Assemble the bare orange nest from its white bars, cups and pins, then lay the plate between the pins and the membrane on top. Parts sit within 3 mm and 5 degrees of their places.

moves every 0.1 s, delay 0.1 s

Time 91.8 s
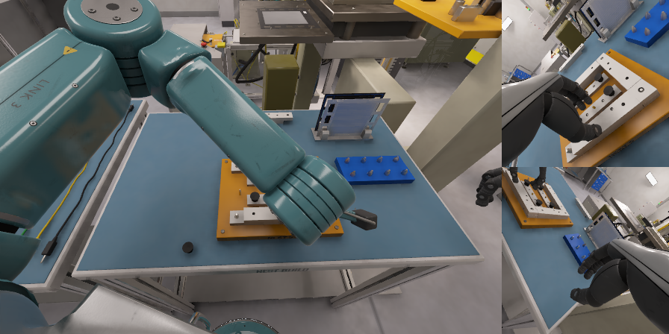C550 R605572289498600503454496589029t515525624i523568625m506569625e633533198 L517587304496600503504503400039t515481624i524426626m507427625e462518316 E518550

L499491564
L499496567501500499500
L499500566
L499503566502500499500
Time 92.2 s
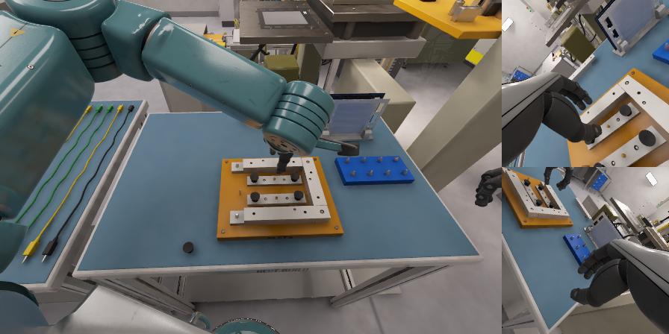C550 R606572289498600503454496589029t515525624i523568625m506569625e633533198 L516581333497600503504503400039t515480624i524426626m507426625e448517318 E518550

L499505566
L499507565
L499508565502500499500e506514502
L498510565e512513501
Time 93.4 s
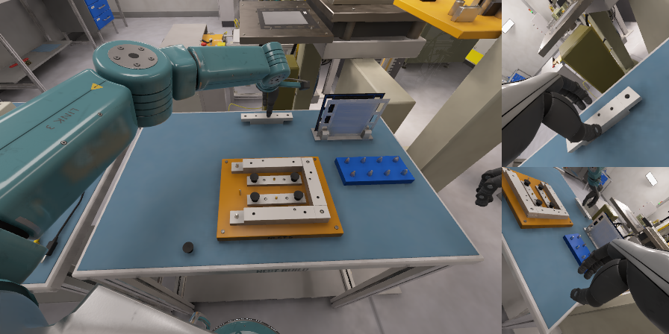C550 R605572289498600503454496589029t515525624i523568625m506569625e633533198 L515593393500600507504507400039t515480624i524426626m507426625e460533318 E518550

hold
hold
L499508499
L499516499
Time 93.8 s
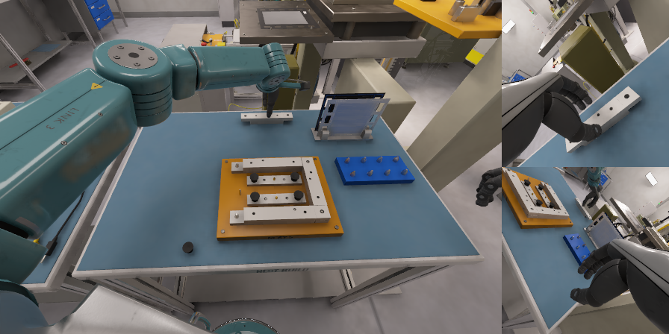C550 R605572289498600503454496589029t515525624i523568625m506569625e633533198 L515594392500600507504507400039t515480624i524426626m507426625e460534318 E518550

L499518499
L500513500
L500507500
L500502500
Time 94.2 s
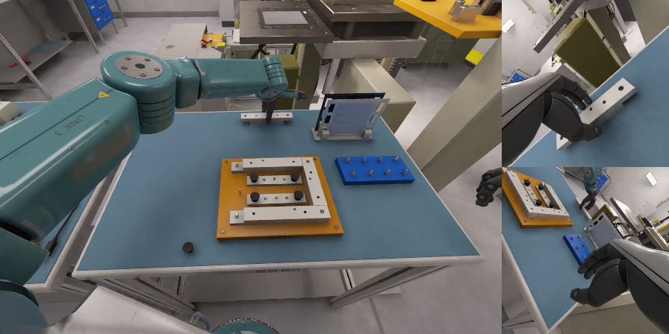C550 R605572289498600503454496589029t515525624i523568625m506569625e633533198 L515600392500600507504507400039t515480624i524426626m507426625e461537318 E518550

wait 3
L500500500
Lt500495500i499506500m500505500
hold
Li500506500m500505500
Lt500496500i500506500m500505500
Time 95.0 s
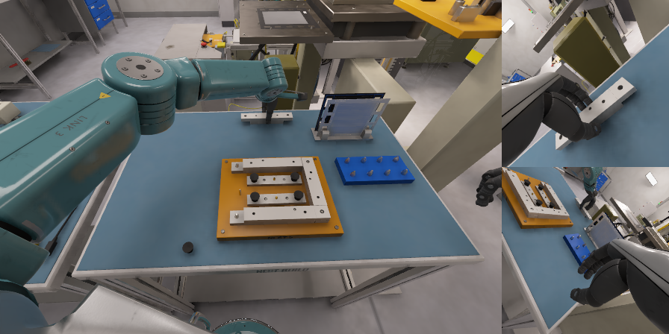C550 R605572289498600503454496589029t515525624i523568625m506569625e633533198 L515600392500600507504507400032t515477624i524430626m507430625e461537318 E518550

Li500501500m500505500
Lt500501500i500502499m499500500
Lt500494499i499505499m500502499
Lt501487497i499509498m500506498
Lt501481495i499510498m500508497
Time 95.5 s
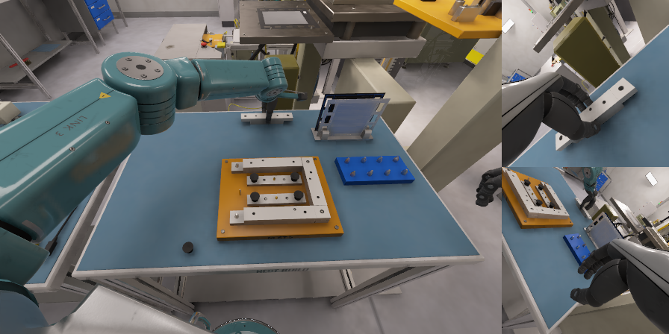C550 R605572289498600503454496589029t515525624i523568625m506569625e633533198 L515600392500600507504507400025t515474624i524434626m507433625e461537318 E518550

Li499510497
L500499500t502482495i499511497m499509497
L500498500
L499494501
L499489501
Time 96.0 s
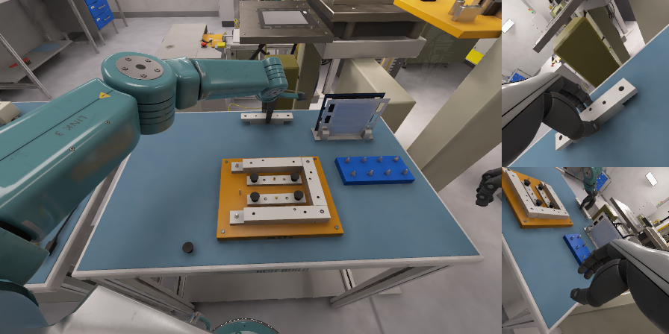C550 R605572289498600503454496589029t515525624i523568625m506569625e633533198 L515599392500600507504507400025t515474624i524435625m506434625e461537318 E518550

L499485501
L500482500
L501485500
L501492500
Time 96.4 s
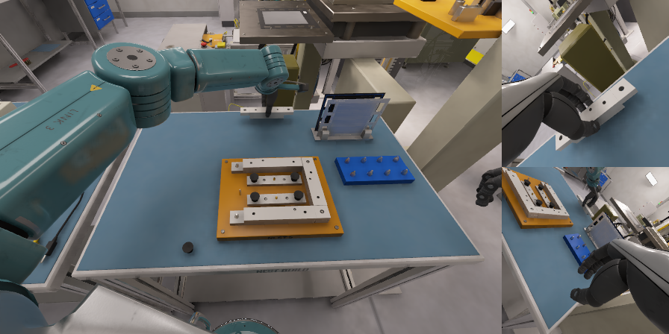C550 R605572289498600503454496589029t515525624i523568625m506569625e633533198 L515592392500600507504507400025t515474624i524435625m506434625e459533318 E518550

hold
hold
L498493491500509500500
L495486480500518500500
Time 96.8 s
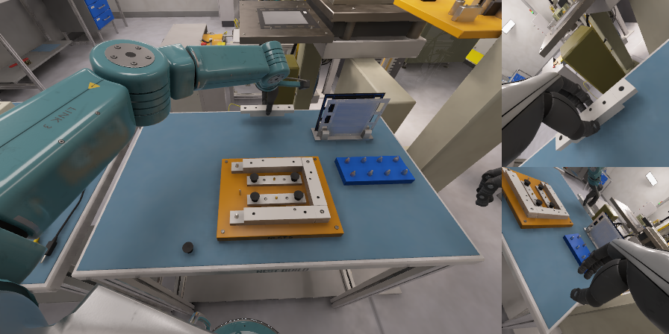C550 R605572289498600503454496589029t515525624i523568625m506569625e633533197 L514591391500600507499507400025t515474624i524435625m506434625e456532319 E518550

L488484466499525500500e444479503
L485486453499528500500e439481499
L482488443499531500500e435485493
L480489436499533500500e437490488
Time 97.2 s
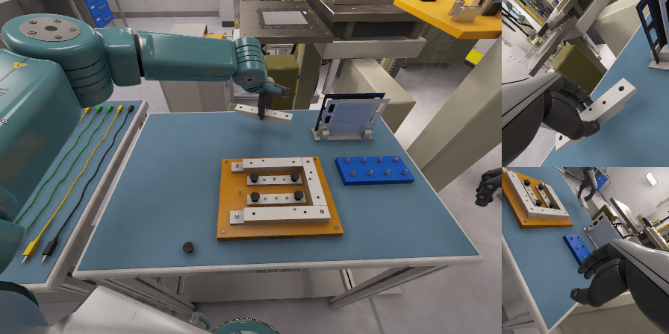C550 R606572289498600503454496589029t515525624i523568625m506569625e633533198 L509585373502600507460507408025t515474624i524435625m506434625e432525319 E518550

L479490434499533500500e443491484
L481492434499533500500
L482496434498534501500
L481499434498535501500
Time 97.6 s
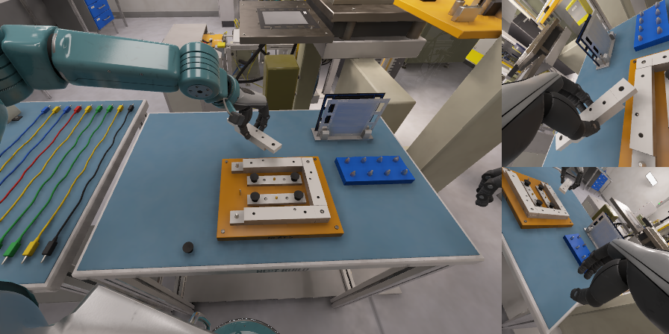C550 R605572289498600503454496589029t515525624i523568625m506569625e633533198 L502582348505600505426507433025t515474624i524435625m506434625e414523313 E518550

L481502436499535500500
L482505439499536500500e473504482
L487509452499531501500e482504488
L493513470499523500500e493506495
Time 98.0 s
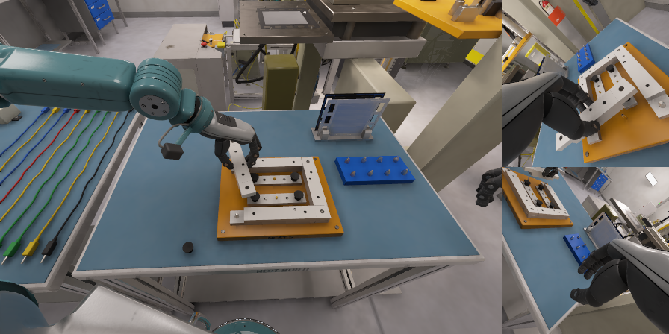C550 R605572289498600503454496589029t515525624i523568625m506569625e633533198 L494584320506600502402506482025t515474624i524435625m506434625e397525304 E518550

L497512485498514500500
L499506495499506500500
L500501499
hold
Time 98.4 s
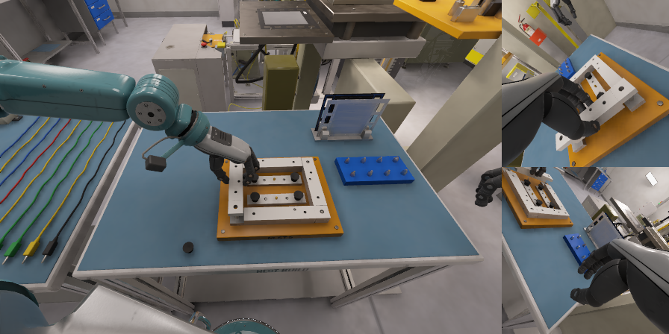C550 R606572289498600503454496589029t515525624i523568625m506569625e633533198 L493588317506600501400506495025t515474624i524435625m506434625e397527304 E518550

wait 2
L501501499499500501500
L501503499
L500505499
L500506500499500500500
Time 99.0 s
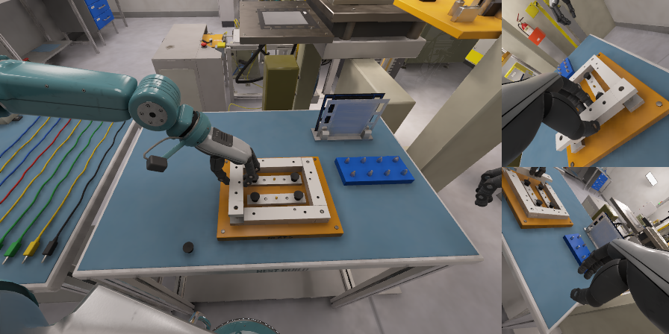C550 R606572289498600503454496589029t515525624i523568625m506569625e633533198 L493589316505600500400505495025t515474624i524435625m506434625e397527304 E518550

L500506500498500500500
L500505500497500500500
L500504500
L500503500
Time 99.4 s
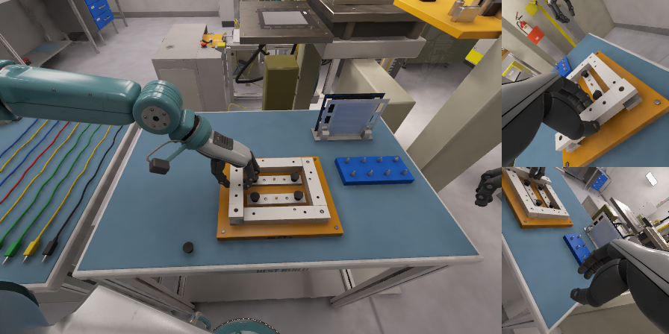C550 R606572289498600503454496589029t515525624i523568625m506569625e633533198 L493591316505600497400505494025t515474624i524435625m506434625e398528305 E518550

L500502501501500500500
L500501501502500500500
L500501500503500500500
L500502500
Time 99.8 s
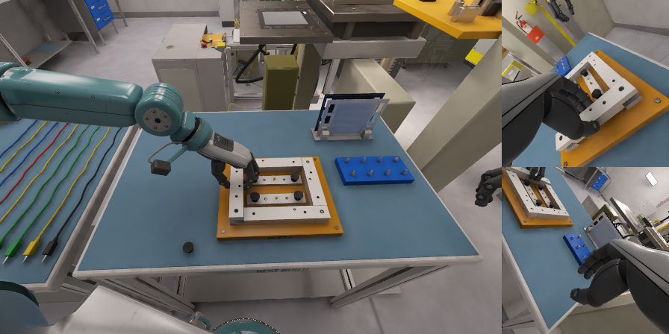C550 R606572289498600503454496589029t515525624i523568625m506569625e633533198 L493592316505600498400505495025t515474624i524435625m506434625e398529305 E518550

L500501500501500500500
hold
L500500500
hold
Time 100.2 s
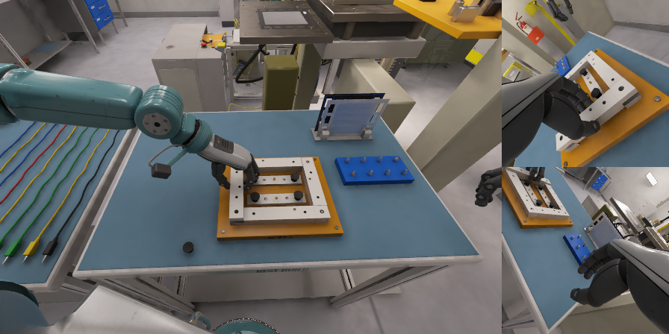C550 R606572289498600503454496589029t515525624i523568625m506569625e633533198 L493593316505600500400505495025t515474624i525435625m506434625e398529305 E518550

hold
L500502499501501500500
L500505499502501500500
L500506499
L500506500
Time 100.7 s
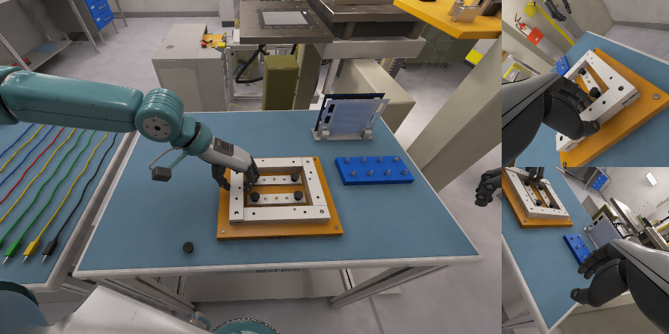C550 R606572289498600503454496589029t515525624i523568625m506569625e633533198 L493595316505600502400505496025t515474624i525435625m506434625e398530305 E518550

L500504500
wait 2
L500501500t501486496i498508498m500506498
Lt500495499i499503499m500502499
Lt500501500i500499500m500499500
Lt500501500
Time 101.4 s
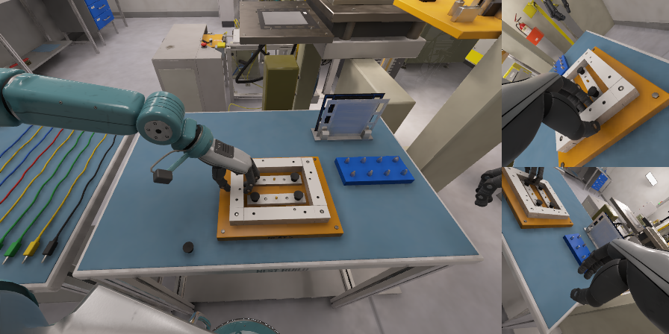C550 R606572289498600503454496589029t515525624i523568625m506569625e633533198 L493595316505600502400505496028t515476624i524433626m506433625e398530305 E518550

L500500500t500501500i500498500m500498500
Lt500502500i500498500m500497500
L500496500t500504500i500496500m500496500
L500490500
L500477500t500501500i500496500m500498500
